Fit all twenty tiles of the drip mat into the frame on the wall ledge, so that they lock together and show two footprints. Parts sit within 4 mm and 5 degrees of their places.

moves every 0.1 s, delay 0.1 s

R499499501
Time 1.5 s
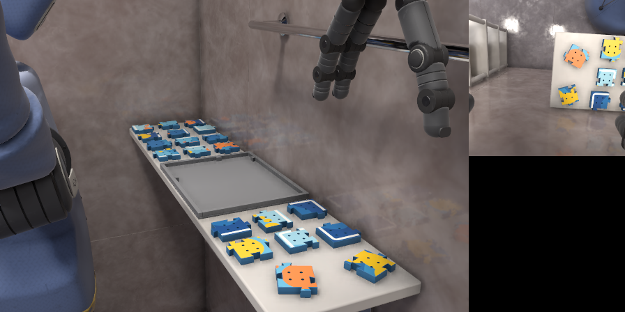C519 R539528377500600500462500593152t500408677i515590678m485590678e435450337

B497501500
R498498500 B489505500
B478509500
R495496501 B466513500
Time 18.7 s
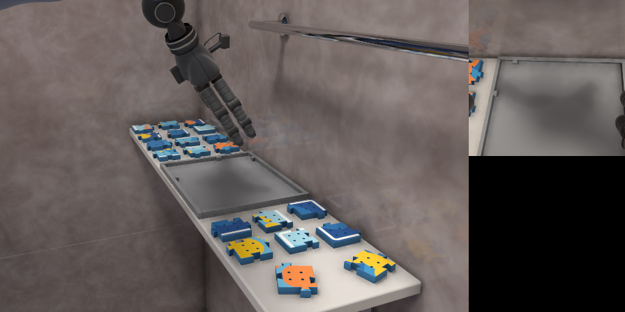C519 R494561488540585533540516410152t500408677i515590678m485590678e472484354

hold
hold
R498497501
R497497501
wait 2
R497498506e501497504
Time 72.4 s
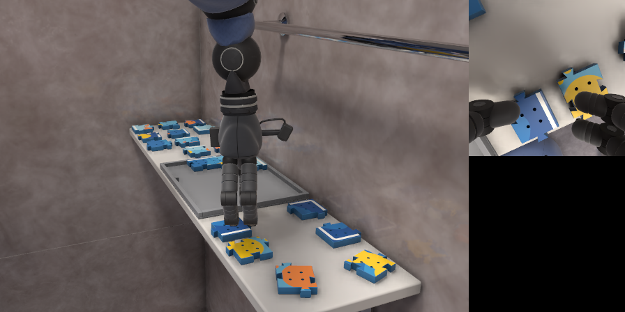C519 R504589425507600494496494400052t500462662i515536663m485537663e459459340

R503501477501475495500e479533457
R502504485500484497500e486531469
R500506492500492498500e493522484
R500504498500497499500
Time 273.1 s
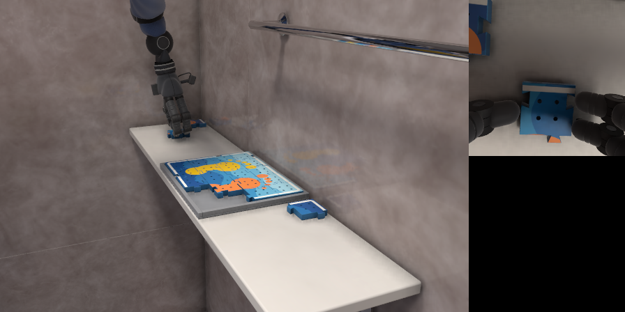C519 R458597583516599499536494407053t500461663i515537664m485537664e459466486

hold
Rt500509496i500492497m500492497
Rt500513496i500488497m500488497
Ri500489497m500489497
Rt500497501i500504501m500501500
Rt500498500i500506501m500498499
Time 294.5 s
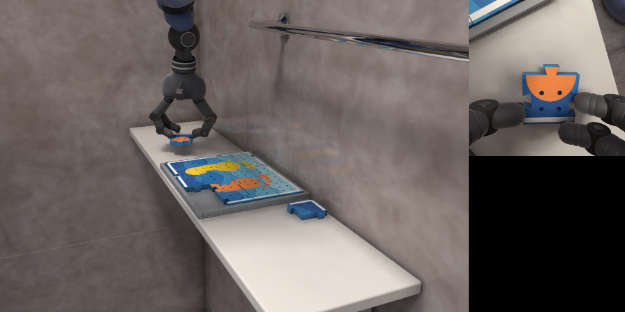C519 R467589543494599513400493504039t500467659i515535662m485522657e477458431

R506499457498466500500
R507498457498466500500
R505499459498466500500e496485483
R506499458498465500500e494482486
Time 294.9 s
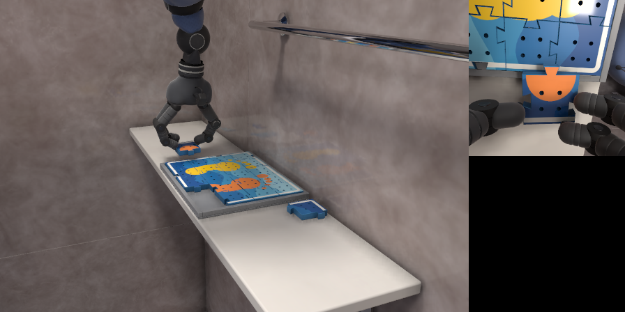C519 R469589524488599508411493455039t500467659i515535662m485522657e477452420

R506498458498465500500e498492481
R506497459498466500500e501500478
R507498457498466500500e502505474
R506499456498466499500e501505474
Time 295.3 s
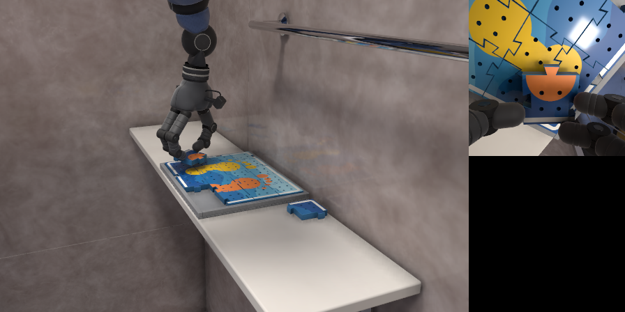C519 R472588505487599500445492417039t500467659i515535662m485522657e475447411

R506499455498466499500e502509471
R507498457498466499500e501507471
R507499458498466499500e499504474
R506500460499468499500e499508471
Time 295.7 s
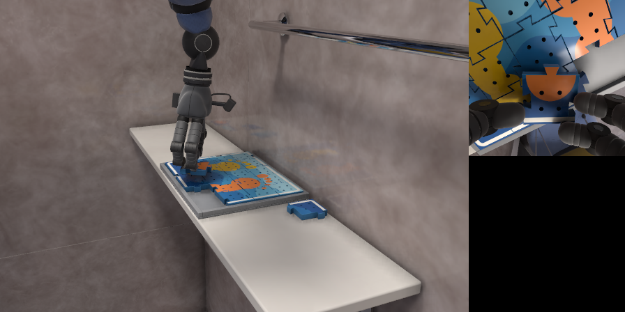C519 R476588486490599492492492401039t500467659i515535662m485522657e475450397

R504501466499473499500e499508473
R503502473499479499500
R501505485499487499500
R500507495t500509497i500484493
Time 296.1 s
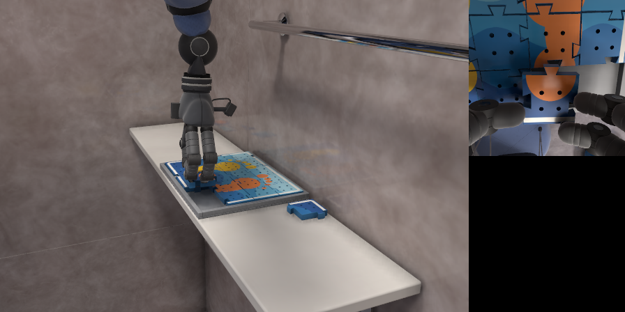C519 R478589471495599489532491406039t500467659i515535662m485522657e474451386

R499505500
R499501501499500500500
hold
hold
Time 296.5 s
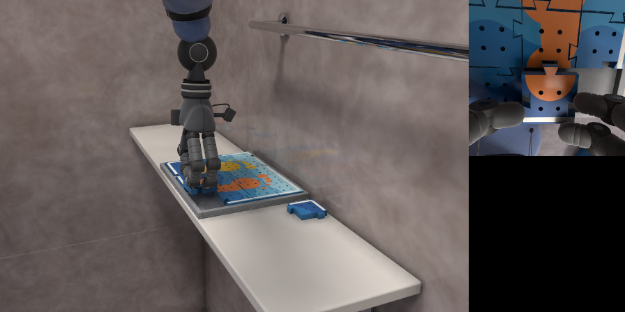C519 R479592469496599488536490407039t500467660i515535661m485522657e475452386

R499499500502501500500
R500499501504501499500
R501500501
R500500501501500500500
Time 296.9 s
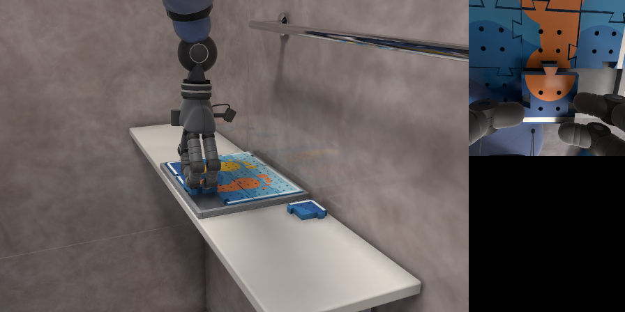C519 R479592469496599490535492407039t500467660i515535661m485522657e474453383

R499501501
R499502500
R500503500
R500503501
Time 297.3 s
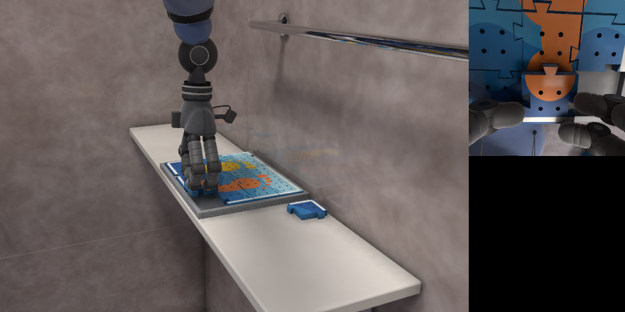C519 R479593470496600491535493407039t500467660i515535661m485522657e475454383

hold
hold
hold
hold
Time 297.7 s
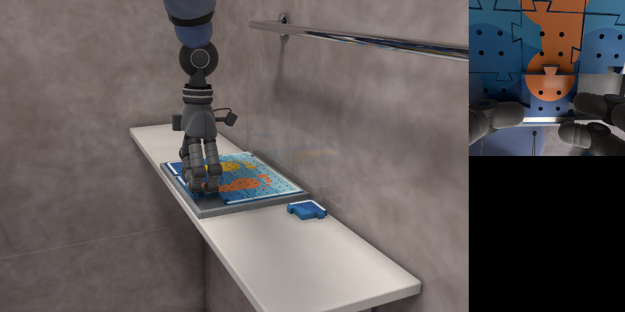C519 R479594470496600491535493407039t500467660i515535661m485522657e475455383

Rt500507497i500488495
R499498500t500503499i500496499
R499496500t500499500i500501501m500501500
R499495501t500498500i500502504m500502500
R498493501t500496500i500504506m500504500
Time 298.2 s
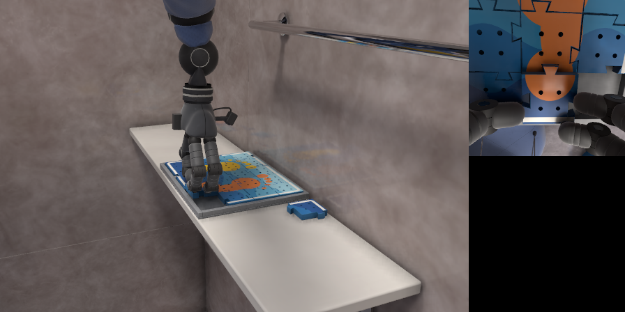C519 R479594470496600491535493407039t500467660i515535662m485523657e475454383

R498491501t500493503i500504507m500511505
R498488500t500496503i500502503m500511506
R501486499500500499500i500498497m500509505
R514486494501500496500i500497495m500505502
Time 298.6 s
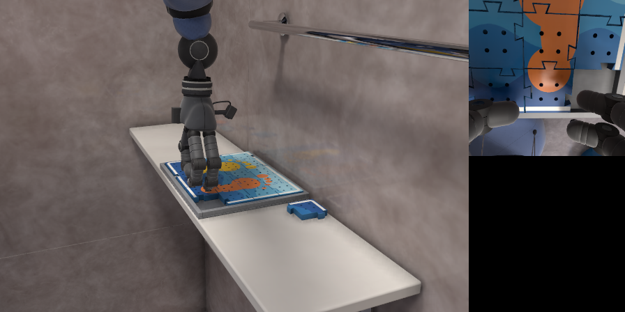C519 R479590469496600491535493407053t500461662i515539668m485533662e474453382

R528488488501500492500m500503501e493492483
R540493481502500488500
R546497477502500486500e495511469
R549498476503500485500e497522464
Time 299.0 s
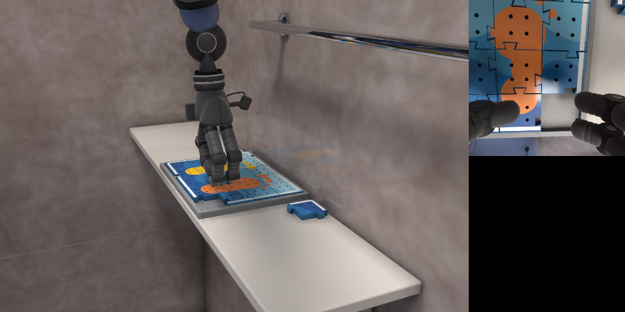C519 R493586463509599494534491406052t500461663i515537664m485536663e471450376

R547500478503500484500e496519468
R547500479502500484500e497525469
R548499479502500484500e496530467
R549499477502500484500
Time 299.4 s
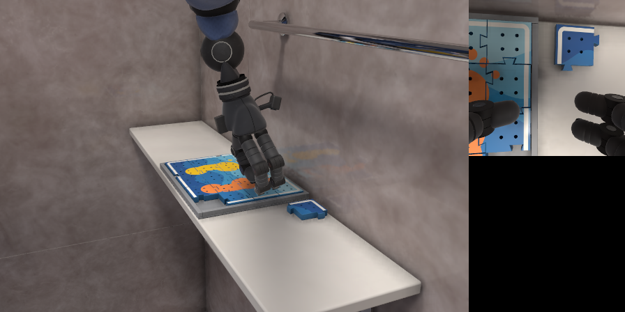C519 R515586454529596497532488406052t500461663i515537664m485537663e470458362

R548500477502500484500e493525468
R542499480502500486500e494530470
R533502483502500489500
R521504489501500493500
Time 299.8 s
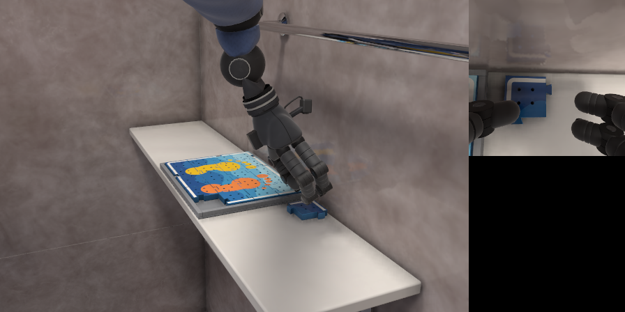C519 R534587445547588500529484406053t500461663i515537664m485537663e467468350

R509505496500500496500
R502503501
hold
hold
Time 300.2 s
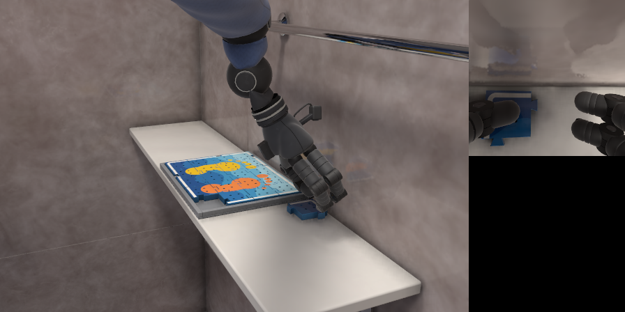C519 R539589443551586500529483406053t500461663i515537664m485537663e466472347

hold
R497505501501500499500
R496511502
R496512502
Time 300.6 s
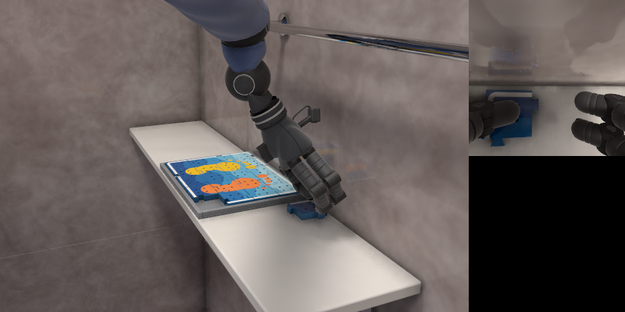C519 R538591443551586501529484406053t500461663i515537664m485537663e466473346

R498507502
R499503502
R498502500
R496502499
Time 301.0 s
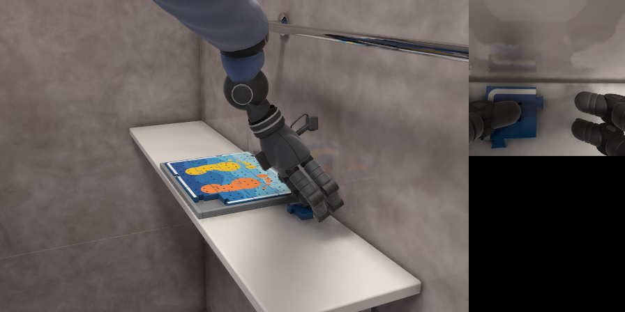C519 R538594444551586501529484405051t500462662i515537664m485537663e467475347

R492501497
R485502494
R478503491
R474503489
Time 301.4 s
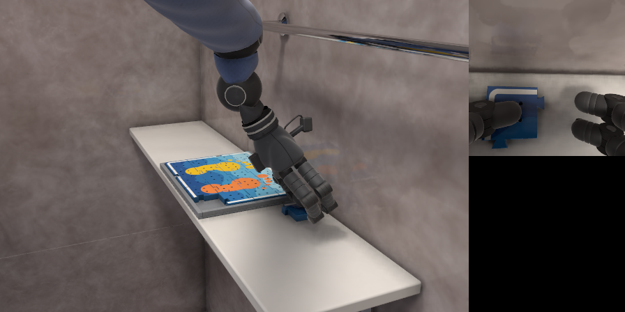C519 R534594442552586502528485405051t500463661i515537664m485537663e466475345

R473502489t500497502e493502487
R473501490e493500488
R476501491t500496502e494501490
R481502493t500496502
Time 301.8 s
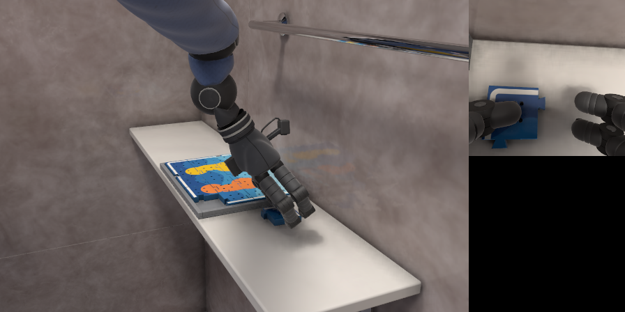C519 R524594438552586502529485405051t500463661i515537664m485537663e463475339

R487502495
R493498497
R496494499
R498491500t500497502
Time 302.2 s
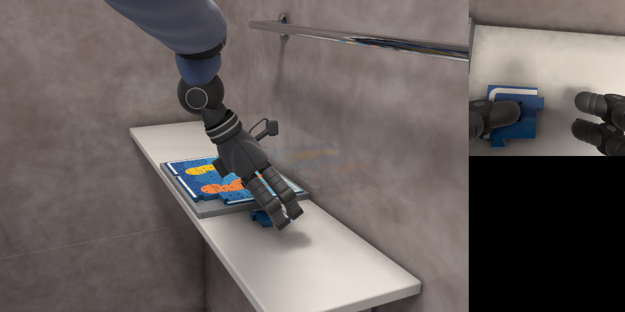C519 R519594436552586502529485405053t500461662i515537664m485537663e461475337

R499488500t500500501
R499491500t500502499
hold
hold
